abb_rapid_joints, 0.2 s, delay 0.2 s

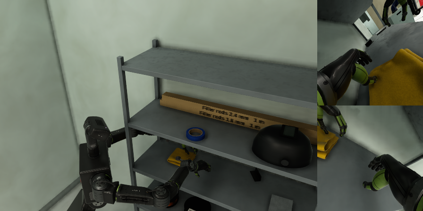R joints 88 27 -89 75 -117 41 -148, 676 -53 85, 25 13 -96, 85 45 28, 51, tips 15 14 124, 21 80 125, 4 79 125, -13 80 121, -27 82 109. L joints 75 38 -77 53 -50 37 120, 700 208 45, 32 -33 -89, -62 64 -46, 51, tips 15 -14 125, 21 -80 125, 4 -79 125, -12 -80 121, -27 -82 109. Torso joints 422. Camera 119 -1385 1371, 19 86 -48, 97 -23 -4
T_ROB_R: MoveAbsJ [88.0,26.7,-89.5,75.0,-117.4,40.5,-147.5], vmax, fine, tool0;
T_ROB_R: g_MoveTo 50.5;
T_ROB_R: Set_thumb [15.1,14.1,124.4];
T_ROB_R: Set_index [20.7,79.7,125.3];
T_ROB_R: Set_middle [4.2,79.5,125.3];
T_ROB_R: Set_ring [-12.9,79.7,121.2];
T_ROB_R: Set_little [-27.2,82.2,109.4];
T_ROB_L: MoveAbsJ [74.9,38.4,-76.7,53.4,-50.0,37.4,119.8], vmax, fine, tool0;
T_ROB_L: g_MoveTo 50.6;
T_ROB_L: Set_thumb [14.9,-13.9,124.6];
T_ROB_L: Set_index [21.2,-79.6,125.4];
T_ROB_L: Set_middle [4.3,-79.4,125.0];
T_ROB_L: Set_ring [-12.3,-79.9,121.4];
T_ROB_L: Set_little [-27.2,-82.2,109.3];
Set_torso [421.8];

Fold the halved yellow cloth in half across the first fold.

T_ROB_R: MoveAbsJ [88.0,26.7,-89.5,74.9,-117.4,40.5,-147.6], vmax, fine, tool0;
T_ROB_R: g_MoveTo 50.9;
T_ROB_R: Set_thumb [15.0,14.2,124.4];
T_ROB_R: Set_middle [4.5,79.9,125.0];
T_ROB_R: Set_little [-27.1,82.2,109.4];
T_ROB_L: MoveAbsJ [75.2,37.6,-77.3,53.7,-50.6,36.3,120.8], vmax, fine, tool0;
T_ROB_L: g_MoveTo 50.7;
T_ROB_L: Set_thumb [14.8,-13.1,124.4];
T_ROB_L: Set_index [21.2,-79.4,125.3];
T_ROB_L: Set_middle [3.8,-79.9,125.0];
T_ROB_L: Set_ring [-12.1,-79.2,122.0];
T_ROB_L: Set_little [-27.1,-82.4,109.3];
